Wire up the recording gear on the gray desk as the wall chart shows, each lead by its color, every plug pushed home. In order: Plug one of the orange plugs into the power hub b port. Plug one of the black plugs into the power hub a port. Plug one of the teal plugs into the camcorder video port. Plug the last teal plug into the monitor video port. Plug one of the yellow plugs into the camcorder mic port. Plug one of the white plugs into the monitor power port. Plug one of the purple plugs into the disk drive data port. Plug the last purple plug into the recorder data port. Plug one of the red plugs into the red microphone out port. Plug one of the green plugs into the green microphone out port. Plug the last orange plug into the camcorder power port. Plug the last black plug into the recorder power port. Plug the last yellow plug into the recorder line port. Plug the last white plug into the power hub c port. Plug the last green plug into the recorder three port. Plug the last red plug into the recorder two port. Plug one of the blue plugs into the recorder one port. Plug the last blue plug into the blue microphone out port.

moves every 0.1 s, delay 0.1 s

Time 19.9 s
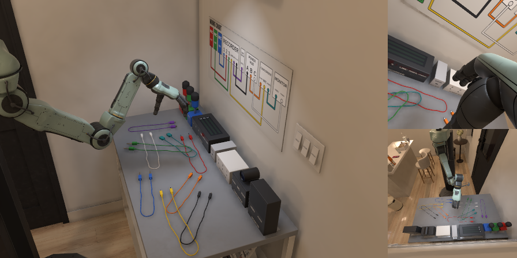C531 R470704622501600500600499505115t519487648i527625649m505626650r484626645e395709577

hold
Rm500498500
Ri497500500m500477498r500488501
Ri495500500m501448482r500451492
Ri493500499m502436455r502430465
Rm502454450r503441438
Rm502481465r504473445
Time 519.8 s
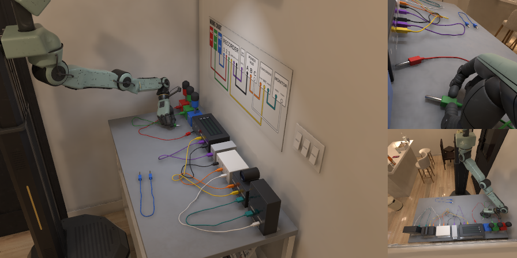C531 R465775707534593487471497404001t523540628i529568630m508553580r487549571e402690683

Rm500501497r500501497
hold
hold
R501501499r500501499e498506498
R502501498500499500500
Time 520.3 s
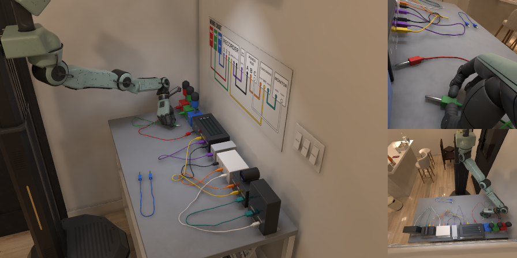C531 R465775707534593487471497404002t523540628i529568630m508553576r487550568e402690683

R502501497500497500500
R501501494500496500500
R501501490500494499500t503516492i499486492
R501501488500493499500
R501501487500492500500i496485491
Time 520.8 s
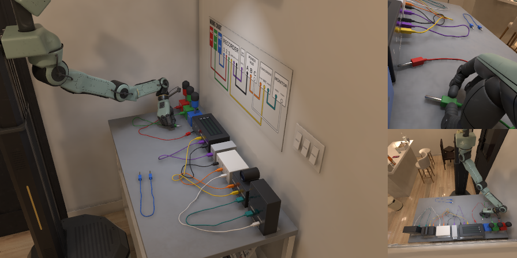C531 R466775705535593489478497403002t523540628i531568630m508554576r486551567e397706676

R501501487500492500500t505517491
R501501487499492499500
R501501487499492499500
R501501488500493500500
R502501489500493500500
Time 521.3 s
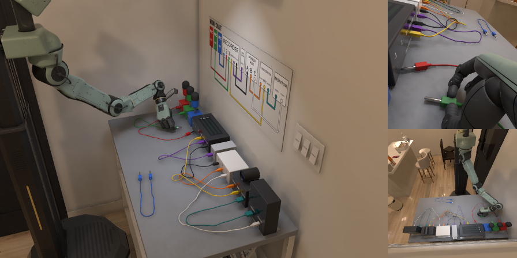C531 R466775699536593494491497400001t522540629i531567630m508554576r486551567e390720665

R502502491499495499500
R500502494499497499500t506517491i497485490
R500502497
hold
Ri499486491
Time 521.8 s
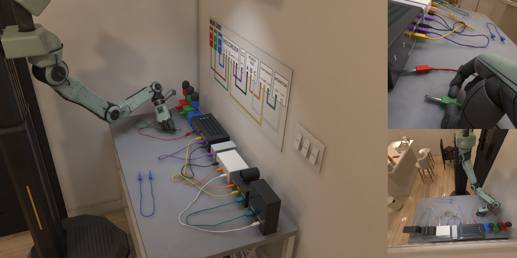C531 R467775695537593497501497400002t523540628i528568630m508554576r486551567e387726661

hold
hold
Rt504517491i495483488
hold
Rt503511495i495488493
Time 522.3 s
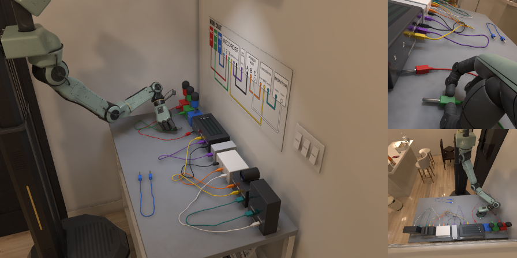C531 R467775695537593497501497400002t524540629i532568631m508554576r486551567e387726661

Rt501503499i505495498
Rt499500500i509500501
Rt499499500
Ri503501500
Rt500499500i502502500
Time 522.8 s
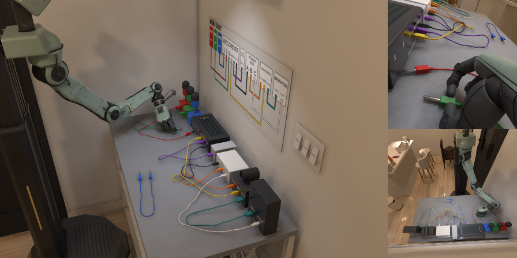C531 R467775695537593497501497400003t525539629i534568631m508554576r486551567e387726661

Rt499496500i498507500m500499505r500498504
Rt498493500i492511500m500498508r500497507
R500500500t498495500i492508500m500499510r500497508
Rt499499500i494504500m499500508r500499507
Rt499502500i496500500r500500505
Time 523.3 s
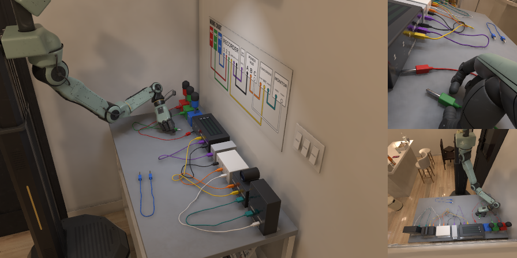C531 R467776695537593497501497400014t523532629i528578631m508552584r487548574e387726660

Rm500501503
Ri498500500r500500502
Rm500500501
Ri499500500
hold
R500500500500498500500
